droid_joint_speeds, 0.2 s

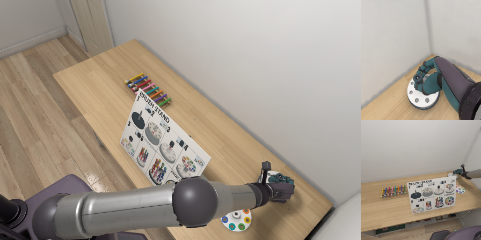R joints 40 68 21 78 -15 -20 50, 733 -251 933, 65 39 -66, 52 -85 1, 21, tips 16 27 125, 24 63 125, 7 62 125, -10 43 56, -22 42 51. Torso joints 780. Base. Camera 169 -339 1836, 39 48 -79, 78 -63 0

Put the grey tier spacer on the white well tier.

[0.00, 0.05, 0.00, -0.02, -0.01, -0.03, -0.01, 0.93, 0.000, 0.000, 0.000, 0.000, 0.000, 0.000, 0.000, 0.000, 0.000, 0.000, 0.000, 0.000, 0.000, 0.000, 0.000, 0.000, 0.000, 0.000, 0.00]
